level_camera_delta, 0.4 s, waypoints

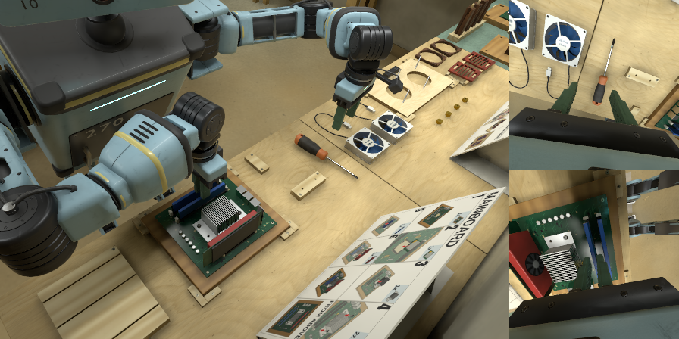R -64 638 496, 0 100 0, -68 0 73, 12. L 274 589 708, 0 100 0, -65 0 -76, 59. Base. Camera 721, 6 75 66, 100 -8 0

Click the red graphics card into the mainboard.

R501518498500500500500 L500500500
